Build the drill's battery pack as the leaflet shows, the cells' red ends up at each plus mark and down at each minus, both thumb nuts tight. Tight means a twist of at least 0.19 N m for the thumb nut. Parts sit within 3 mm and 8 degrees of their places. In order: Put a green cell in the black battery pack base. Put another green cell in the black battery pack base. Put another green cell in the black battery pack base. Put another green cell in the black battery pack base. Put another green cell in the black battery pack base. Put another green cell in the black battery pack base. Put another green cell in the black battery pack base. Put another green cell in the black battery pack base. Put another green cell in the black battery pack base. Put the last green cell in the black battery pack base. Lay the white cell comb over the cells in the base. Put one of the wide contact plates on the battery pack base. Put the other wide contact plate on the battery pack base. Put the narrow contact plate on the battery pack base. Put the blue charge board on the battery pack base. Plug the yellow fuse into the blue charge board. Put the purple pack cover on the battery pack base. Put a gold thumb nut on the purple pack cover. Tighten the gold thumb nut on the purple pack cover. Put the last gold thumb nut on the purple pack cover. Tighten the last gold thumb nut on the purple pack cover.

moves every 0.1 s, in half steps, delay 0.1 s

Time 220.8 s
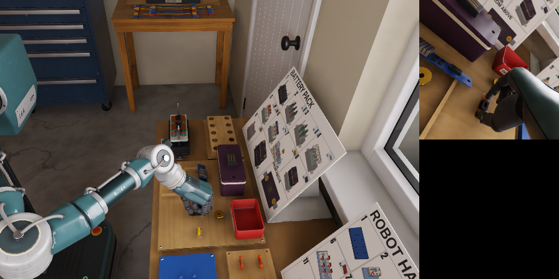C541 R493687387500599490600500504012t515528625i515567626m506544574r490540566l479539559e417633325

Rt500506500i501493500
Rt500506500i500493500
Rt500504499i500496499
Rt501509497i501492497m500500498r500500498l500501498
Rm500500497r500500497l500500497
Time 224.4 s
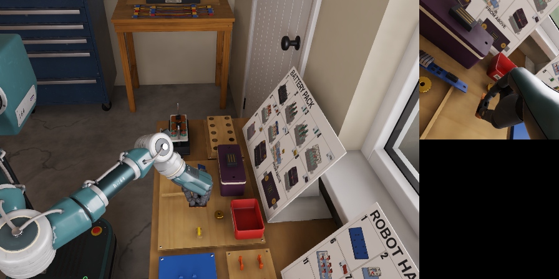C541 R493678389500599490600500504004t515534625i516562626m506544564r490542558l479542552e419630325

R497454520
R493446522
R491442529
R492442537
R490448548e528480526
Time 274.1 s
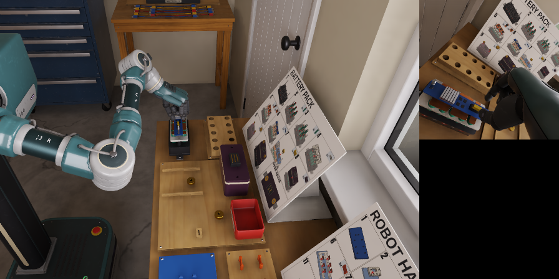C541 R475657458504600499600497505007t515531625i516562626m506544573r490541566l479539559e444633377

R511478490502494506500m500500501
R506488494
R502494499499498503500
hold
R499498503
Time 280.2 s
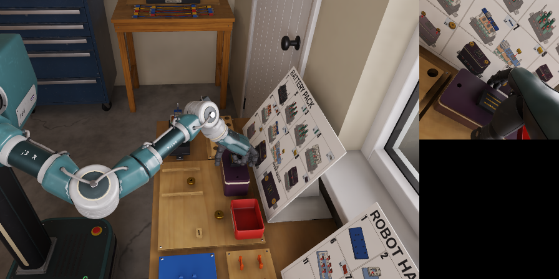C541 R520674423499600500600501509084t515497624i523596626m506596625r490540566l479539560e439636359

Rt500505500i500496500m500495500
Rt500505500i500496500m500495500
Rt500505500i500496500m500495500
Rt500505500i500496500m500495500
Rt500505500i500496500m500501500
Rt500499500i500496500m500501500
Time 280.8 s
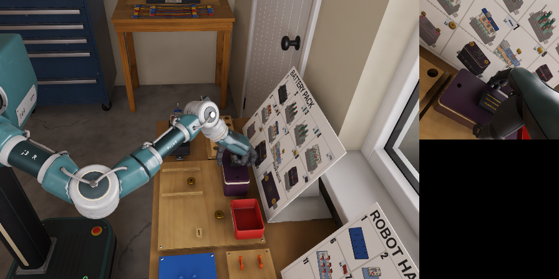C541 R520674423499600500600501509070t515505624i523589625m506590625r490540566l479539560e439636359

Rt500504500i500499500m500498500r500500499l500500499
Rt500510500i500497500m500494499r500500497l500500498
Rt501518499i500494500m500491499l500500497
Ri500493500r500500497l501500497
Rt501518499i500492500m500491499r500500497
R499496503i499491500r500500497l501501498
R499494503r500500497l500500498
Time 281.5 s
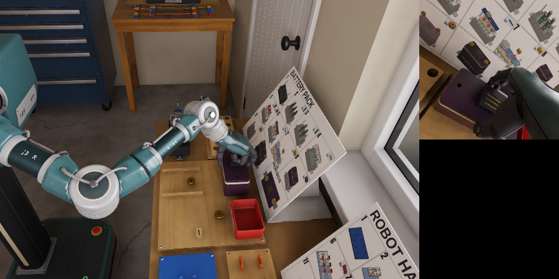C541 R520674423499600500600501509067t515507624i524589625m506589625r490540562l479539556e440636359

R499490503r500500497l500500498
R496486501l500500498
R496482501r500501497l500501498
R498480501e504486499
R499480503
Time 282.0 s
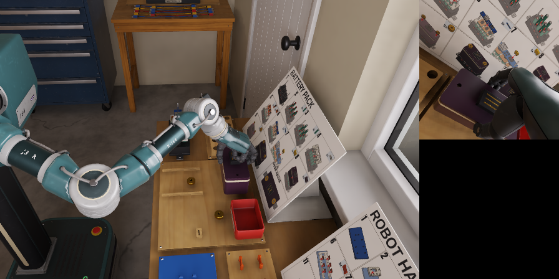C541 R520671423499600500600501509067t515507624i523589625m506589625r490541558l479540553e440634359

R499484503r500501499l500501498
R497490503
R496492501
Rr499501499
R498496501
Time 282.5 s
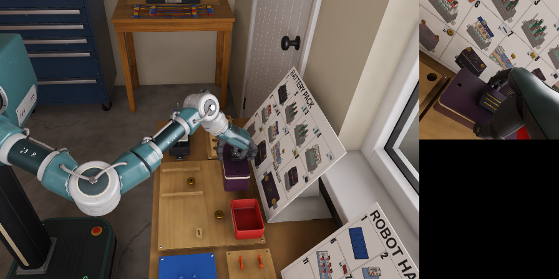C541 R519669423499600500600501509067t515507624i523589625m506589625r490542557l478541551e440633359

hold
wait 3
R497492503
R493486505
R492480507
R492474507
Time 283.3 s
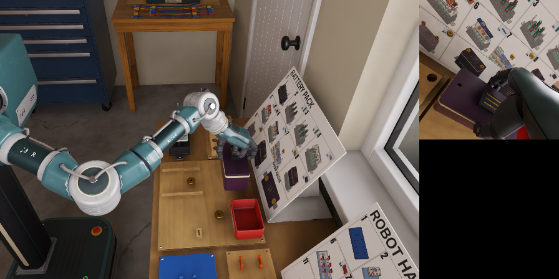C541 R519667423499600500600501509067t515507624i523589625m506589625r490542556l478541551e441632359

R491466510
R489458510
R486454514
R485450516
R480442520
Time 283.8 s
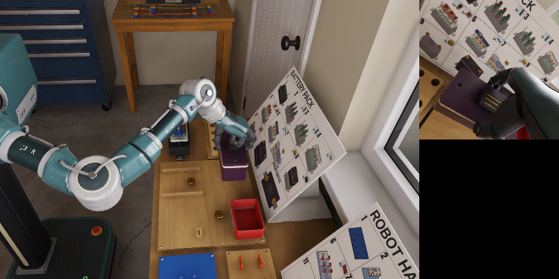C541 R517657426499600500600501509067t515507624i523589625m506589625r490542556l478541551e442628360

R477438525
R470444530e509472514
R462454535
R455464542
R453474547
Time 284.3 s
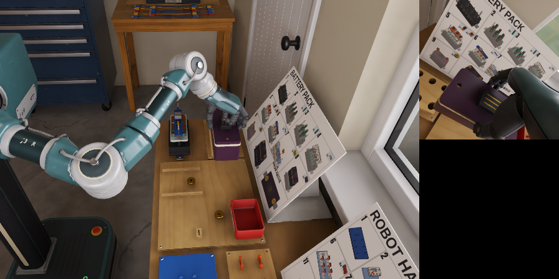C541 R509643434500600500600500509067t515507624i523589625m506589625r490542556l478541551e444622364

R449484548
R447492549500498500500
R449498548
R449498548
R449496548e506496528
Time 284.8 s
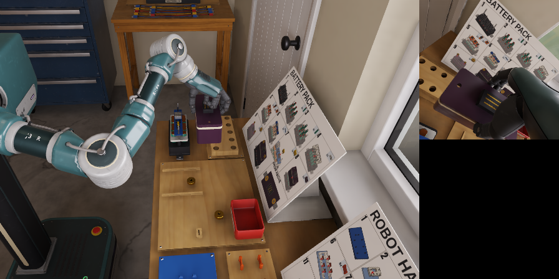C541 R496641446500600500600500510067t515507624i523589625m506589625r490542556l478541551e446622371

R447496549
R447498547
R449498548e505488530
R451500547500498500500e506466523
R452502545e507454521
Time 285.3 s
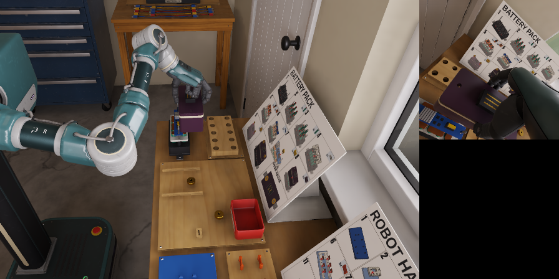C541 R482640459500600500600500510067t515507624i523589625m506589625r490542556l478541551e448618379

R457504539e506460521
R465506532e503468520
R478516523
R489526510
R495526504
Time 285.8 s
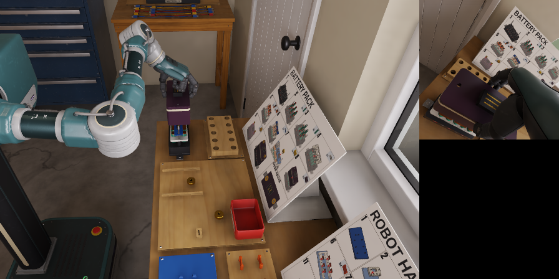C541 R474644468500600500599500510067t515507624i523589625m506589625r490542556l478541551e448613383

R496522501
R498514501
R498508501
hold
hold
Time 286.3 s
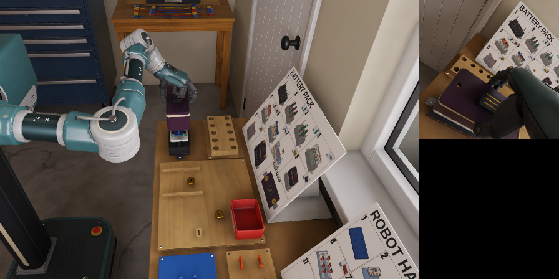C541 R473649468500600500599500511067t515507624i523589625m506589625r490542556l478541551e448615382

R499498503
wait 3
R496500501
R494504502
R494508502
R496510501
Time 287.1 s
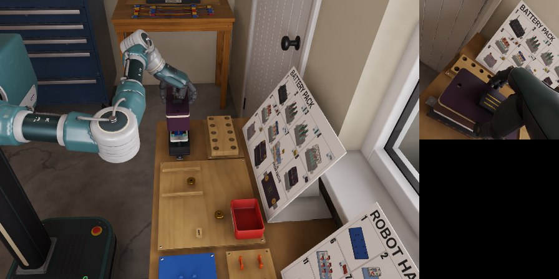C541 R473649468500600500599500511067t515507624i523589625m506589625r490542556l478541551e448616383

R498510501498500501500
R498508501
R496508501
R496510501e499500498
R498510501
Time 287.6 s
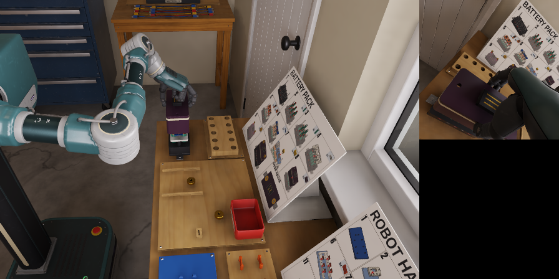C541 R473652468499600500599501511067t515507624i523589625m506589625r490542556l478541551e448617383

R498510501
R498510501
R499510503
R499510503t499517499i500492500r500501499
R498510501
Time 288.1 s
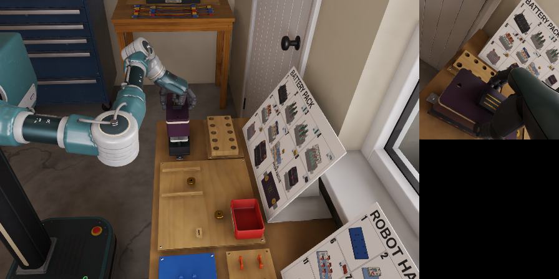C541 R473656468499600500599501510067t515507624i523589625m506589625r490542556l478541551e448619382

R496510501
R496510501
R497508503
R498508501t502517499
R498510501
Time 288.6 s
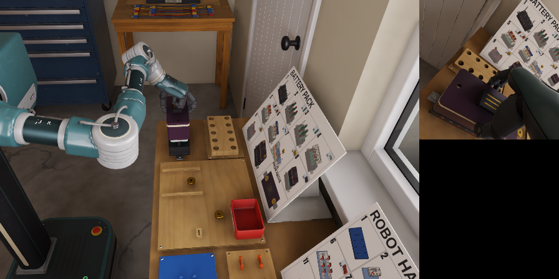C541 R473659468499600500599501511067t514507624i524588625m507589625r490543556l478541551e448620382

R498510501
R498508501
R498506501
R498506501
R498506501
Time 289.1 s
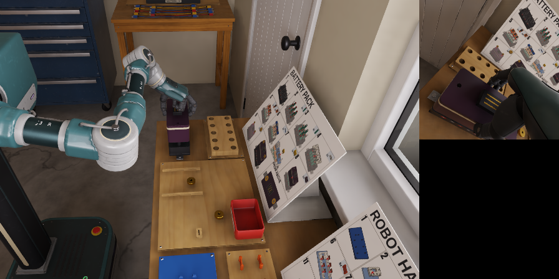C541 R473661468499600500599501511067t515506624i524588625m507589625r490543556l478541551e447622382

R498506501
R498504501
hold
hold
hold
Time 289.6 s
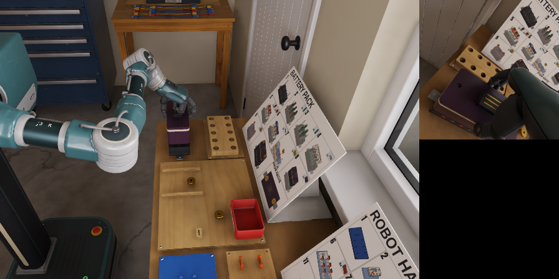C541 R473663468499600500599501511067t515506624i524588625m507589625r490543556l478541551e447623382

R499500503499500498500
hold
hold
R497498503
R497500503
hold
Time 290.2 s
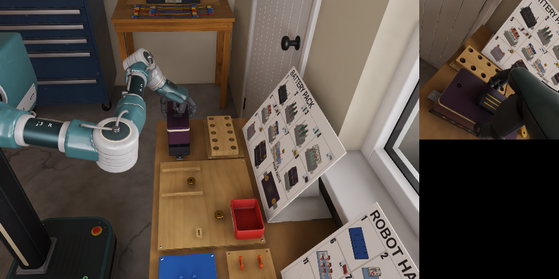C541 R473663468500600499599500511067t515506624i524588625m507589625r490543556l478541551e447623382

R499502503
R499504503
R498506501
R499504503
R499504503
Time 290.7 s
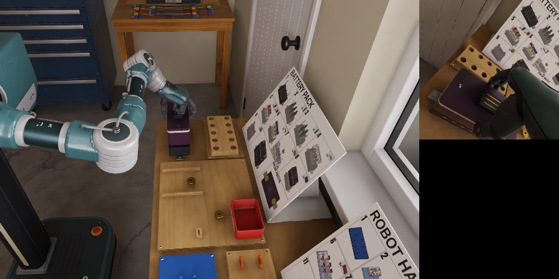C541 R473665468500600499599500510067t515506624i524588625m506589625r490543556l478541551e447623382

R498502501
R498502501
R498504501
hold
R499502503t502517499
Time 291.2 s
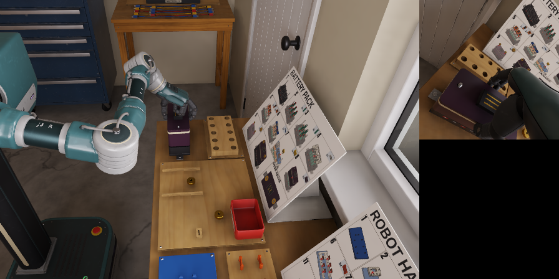C541 R473666468500600500599500511067t515506624i524588625m506589625r490543556l478541551e447624382

hold
R498502501
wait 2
R499502503
R499504503
hold
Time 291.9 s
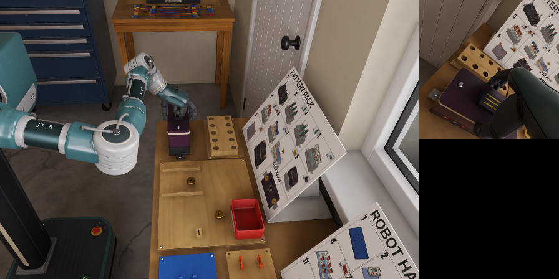C541 R473667468500600500599500510067t516506624i524588625m506588625r490543556l478541551e447625382

R498498501
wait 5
R497500503t501509500i500496500m500495500
Rt501500500i500499500m500499500
Rt500499500i500501500m500501500
Rt500498500i500502500m500502500
Rt500498500i500503500m500502500
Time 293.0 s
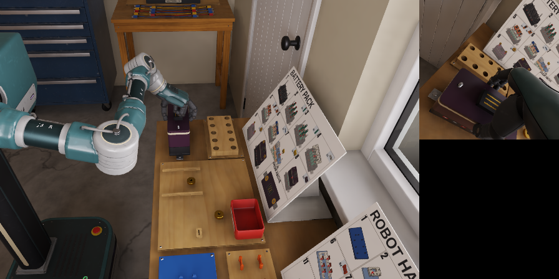C541 R473667468500600500599500510071t516504624i524590625m506590625r490543556l478541551e447625382

R498500501t500498500i500503500m500503500
Rt500493500i500506500m500506500r500499504l500500502
Rl500499503
R498498501i500503500r500498507l501498506
Rl500499504
Rr500500504
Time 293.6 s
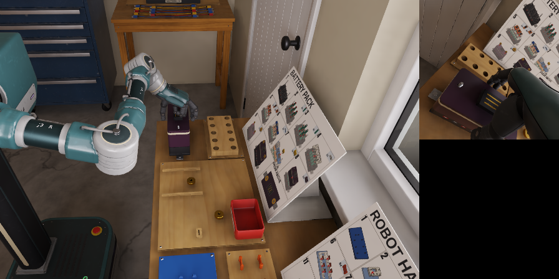C541 R473666468500600500599500511085t516497624i524596625m507596625r490541562l479540556e447625382

Rr500500502l500500502
Rr500500502
hold
Rr500500502l500500502
R498496501
R498488501
R498478501
